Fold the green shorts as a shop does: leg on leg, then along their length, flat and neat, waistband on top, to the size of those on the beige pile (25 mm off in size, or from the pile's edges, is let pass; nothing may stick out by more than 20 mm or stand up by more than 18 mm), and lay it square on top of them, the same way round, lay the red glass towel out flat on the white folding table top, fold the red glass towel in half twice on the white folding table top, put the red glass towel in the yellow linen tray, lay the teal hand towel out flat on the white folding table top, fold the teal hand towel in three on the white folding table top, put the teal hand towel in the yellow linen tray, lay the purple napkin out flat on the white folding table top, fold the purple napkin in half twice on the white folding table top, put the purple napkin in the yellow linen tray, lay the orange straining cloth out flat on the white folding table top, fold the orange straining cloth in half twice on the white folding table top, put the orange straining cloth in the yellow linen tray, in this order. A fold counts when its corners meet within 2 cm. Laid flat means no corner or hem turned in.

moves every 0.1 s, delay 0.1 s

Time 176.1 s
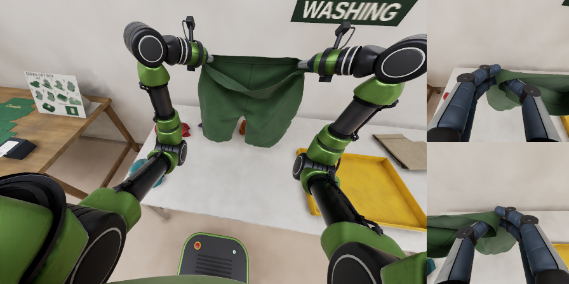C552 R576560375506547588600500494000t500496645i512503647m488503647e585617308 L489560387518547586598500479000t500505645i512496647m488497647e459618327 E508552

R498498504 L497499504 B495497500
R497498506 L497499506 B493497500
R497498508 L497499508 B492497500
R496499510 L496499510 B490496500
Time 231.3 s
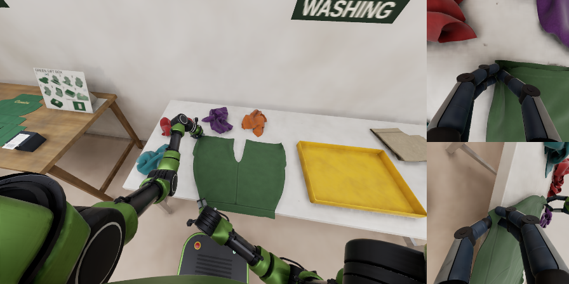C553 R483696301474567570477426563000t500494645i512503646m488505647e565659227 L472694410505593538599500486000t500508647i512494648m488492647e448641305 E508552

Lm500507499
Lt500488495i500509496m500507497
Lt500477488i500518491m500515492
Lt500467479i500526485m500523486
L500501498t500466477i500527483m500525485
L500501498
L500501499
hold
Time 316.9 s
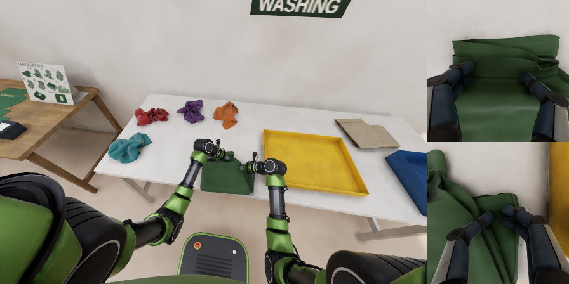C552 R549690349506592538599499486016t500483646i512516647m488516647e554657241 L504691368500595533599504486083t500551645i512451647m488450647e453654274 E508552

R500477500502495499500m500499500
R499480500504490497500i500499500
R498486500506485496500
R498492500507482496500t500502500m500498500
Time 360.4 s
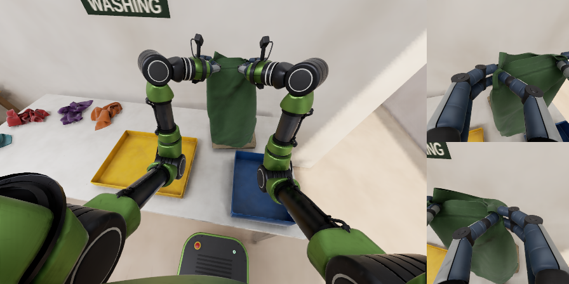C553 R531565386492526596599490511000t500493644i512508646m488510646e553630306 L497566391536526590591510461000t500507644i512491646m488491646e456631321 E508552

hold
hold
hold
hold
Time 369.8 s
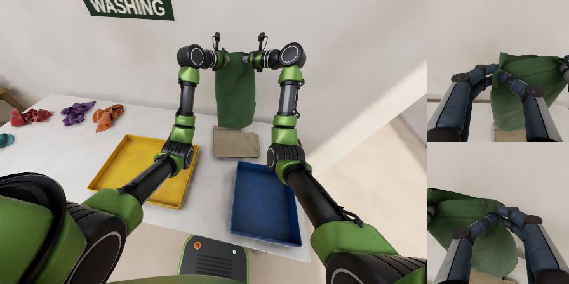C552 R547574433486531594598490518000t500494643i512507646m488509645e568610316 L512575433516531594597510480000t500507644i512491646m488491646e472617325 E508552

R499505506 L499505507t500487493i500511495
Lt500488494i500510496m500510496
R500499499
Rt500524485i500479489m500480491
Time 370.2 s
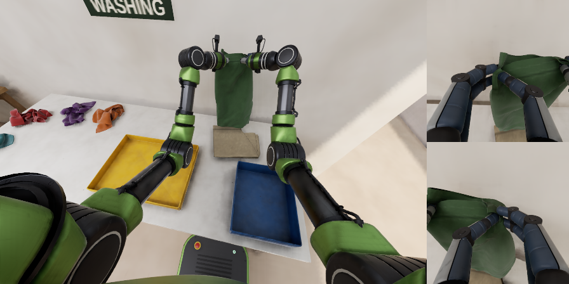C552 R547577437486530594598490518000t500494643i512507646m488509645e568609317 L512577437516531594597510480000t500507644i512491646m488491646e471616325 E508552

Rt500519489i500483492m500485493
Rt500514493i500488494m500489495
Rt500511495i500490496m500491497
hold
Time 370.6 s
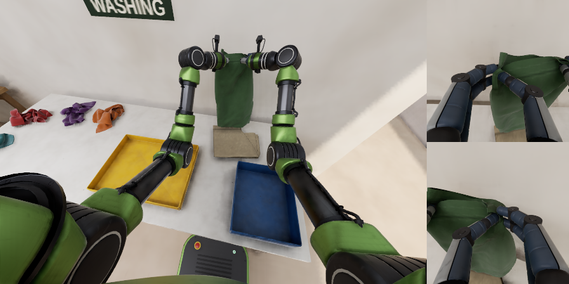C552 R547577437486530594598490518000t500494644i512507646m488510645e568609317 L512577437516531594597510480000t500507644i512491646m488491646e471616326 E508552

hold
Rm500491496
hold
hold
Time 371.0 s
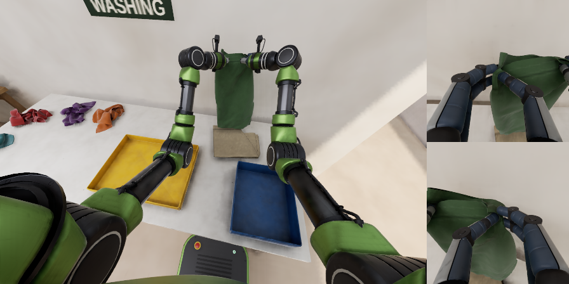C552 R547577437486530594598490518000t500493644i512507646m488510646e568609317 L512577437516531594597510480000t500507644i512491646m488491646e471616326 E508552

hold
hold
hold
hold
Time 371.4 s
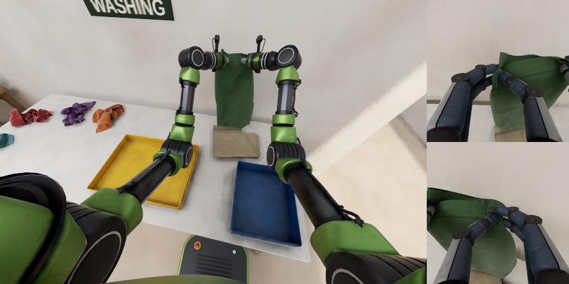C552 R547577437486530594598490518000t500493644i512507646m488510646e568609317 L512577437516531594597510480000t500507644i512491646m488491646e471616326 E508552

hold
hold
hold
hold
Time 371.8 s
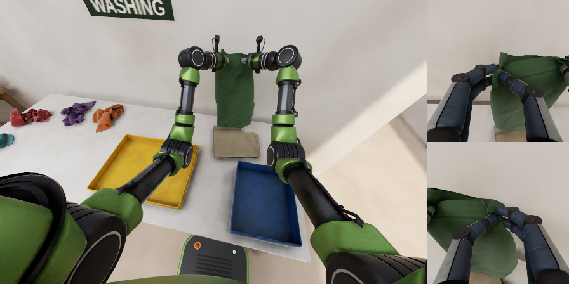C552 R547577437486530594598490518000t500493644i512507646m488510646e568609317 L512577437516531594597510480000t500507644i512491646m488491646e471616326 E508552

hold
hold
hold
hold
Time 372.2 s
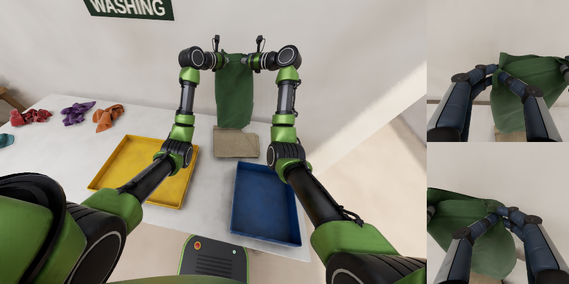C552 R547577437486530594598490518000t500493644i512507646m488510646e568609317 L512577437516531594597510480000t500507644i512491646m488491646e471616326 E508552

hold
hold
hold
hold
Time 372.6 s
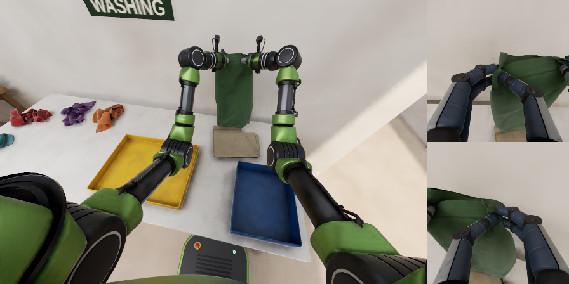C552 R547577437486530594598490518000t500493644i512507646m488510646e568609317 L512577437516531594597510480000t500507644i512491646m488491646e471616326 E508552

hold
hold
hold
hold
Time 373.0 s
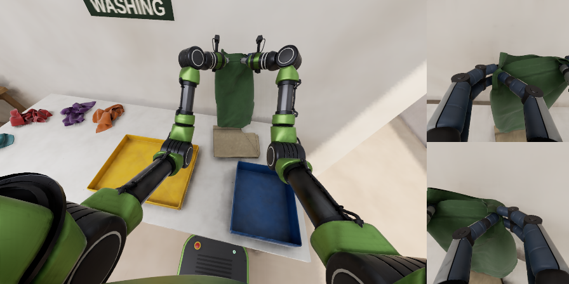C552 R547577437486530594598490518000t500493644i512507646m488510646e568609317 L512577437516531594597510480000t500507644i512491646m488491646e471616326 E508552

hold
hold
hold
hold
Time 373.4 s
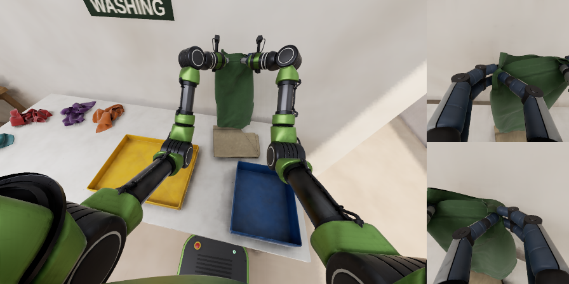C552 R547577437486530594598490518000t500493644i512507646m488510646e568609317 L512577437516531594597510480000t500507644i512491646m488491646e471616326 E508552

hold
hold
hold
hold
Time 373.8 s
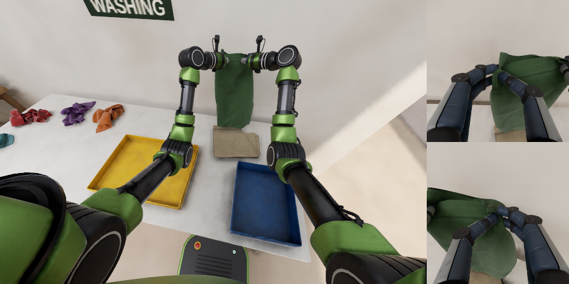C552 R547577437486530594598490518000t500493644i512507646m488510646e568609317 L512577437516531594597510480000t500507644i512491646m488491646e471616326 E508552

hold
hold
hold
R500502495499500500500 L499502495499500500500
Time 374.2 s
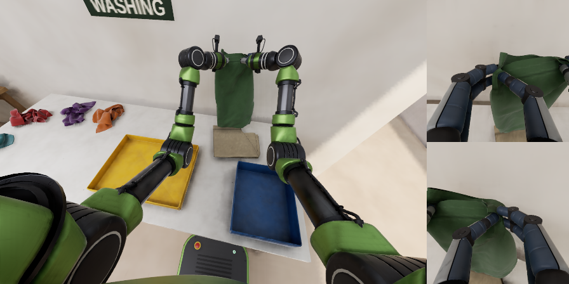C552 R547577437486530594598490518000t500493644i512507646m488510646e568609317 L512577437516531594597510480000t500507644i512491646m488491646e471616326 E508552

R499506491 L498507491
R499511484498501500500 L498513485498499501500
R498515480498501500500 L498516481498499501500
R498517476497500500500t500513493i500488494m500490495 L498517478497500501500
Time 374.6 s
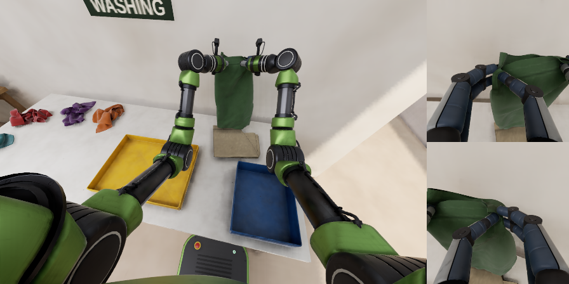C552 R547580434486532594598490518000t500493644i512507646m488510646e567611316 L512580434515532593598510480000t500507644i512491646m488491646e471619324 E508552

R499517475497500500500t500513494i500489495m500490496 L498518476497500500500
R499517475497500500500t500515493i500487494m500488495 L499518476497500500500
R499517476497500499500t500518490i500485492m500486493 L499518475497500500500
R499517476496500499500t500520488i500482491m500484492 L500517475497500501500
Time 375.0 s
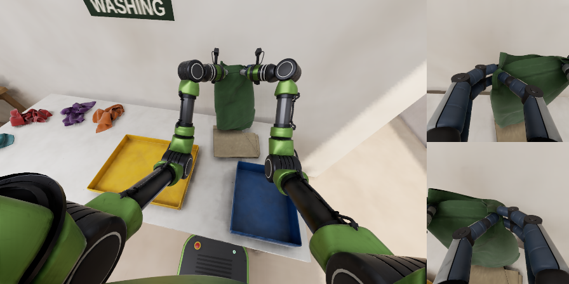C552 R546587426487535593598491518000t500494644i512507646m488510646e567619311 L511587426515536592598510480000t500507644i512491646m488491646e471625319 E508552

R499517476496500499500t500523486i500480489m500481491 L499518475496500501500
R499517475496500500500t500525484i500478488m500479490 L499517475496500501500t500486493i500512495m500511495
R500518475497500500500t500526483i500477487m500478489 L499517475496500501500t500488494i500510496m500510496
R500517475497500500500 L499518476
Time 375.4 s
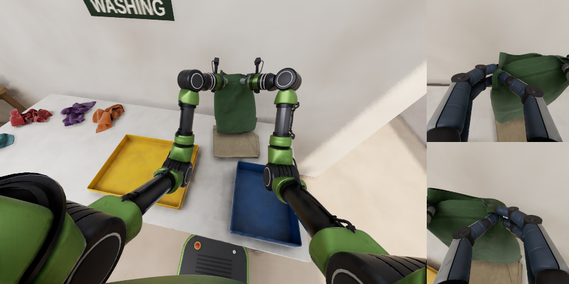C552 R546593418487539591598491518000t500494644i512507646m488509646e567626306 L511594418515540590597510479000t500507644i512491646m488491646e470631313 E508552

R500518476497500499500t500524485i500479489m500480490 L499518476497500500500
R499518476496500499500t500525484i500478488 L499518476497500500500
R499518476t500526483i500477487m500478489 L499518476496500501500
R499518476497500500500 L499519477496500501500
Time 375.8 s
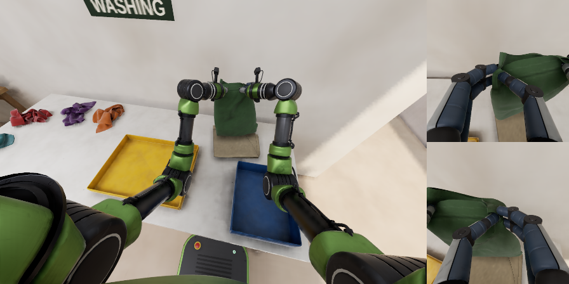C552 R546600410487543589598491518000t500494644i512507646m488509646e566632300 L511601410515543589597509479000t500507644i512491646m488491646e469637307 E508552

R499518477497500500500 L500518477497500501500t500486493i500512495m500511495
R500515481497500500500 L500515480497499500500t500488494i500510496m500510496
R500511485497500499500t500524485i500479489m500481490 L500512484
R500506490t500519489i500483492m500485493 L499506490499500500500
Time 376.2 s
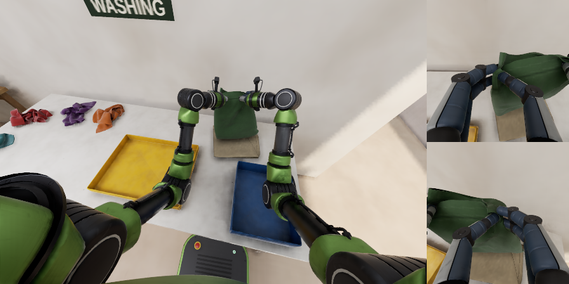C552 R546606403487546588598491519000t500494644i512507646m488509645e566637294 L511607403514547587597509479000t500507644i512491646m488491646e469641301 E508552

Rt500514493i500488494m500489495
Rt500511495i500490496m500491497
Rm500491496
R500499499
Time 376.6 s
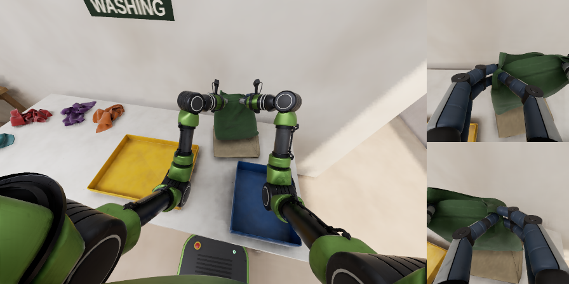C552 R546608401488547587598491519000t500494644i512507646m488510646e566639293 L511608401515547587597509479000t500507644i512491646m488491646e468643299 E508552

Ri500489495
hold
hold
hold
hold
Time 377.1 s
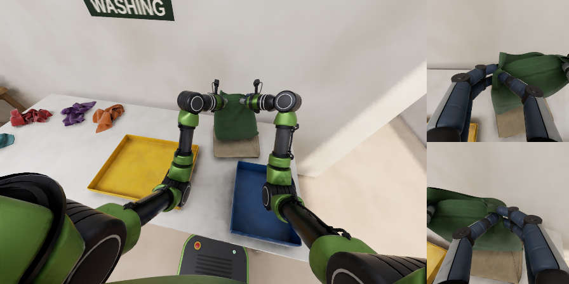C552 R546608401488547587598491519000t500494644i512507646m488510646e566638293 L511608401515547587597509479000t500507644i512491646m488491646e468643299 E508552

R499502495 L499501496499500500500
R498506492499500500500 L498505492498500501500
R497511487498500500500 L498510487497500501500
R497514483497500500500 L498514483497500501500
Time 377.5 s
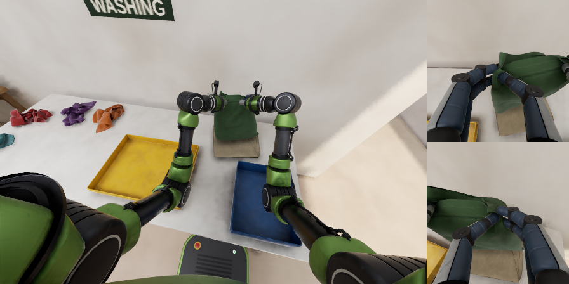C552 R546609400488548587598491519000t500494644i512507646m488510646e566639291 L511609400514549586597509478000t500507644i512491646m488491646e468643299 E508552

R497517480496500500500 L497516480496500500500
R496517479495499499500 L497516480496500500500
R496518479495499499500 L497517480495500501500
R497517480496500499500 L497517480496500501500
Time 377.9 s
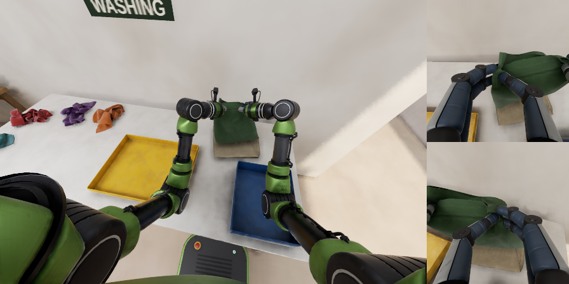C552 R545615393487552584598491520000t500494644i512507646m488510646e565643287 L510615394514552584597509478000t500507644i512491646m488491646e467646294 E508552

R498518480496500500500 L498517480496500501500
R498517480496500500500 L498517479496500501500
R498518479496500499500 L498517479496500501500
R498518479496500499500 L498518480496500501500
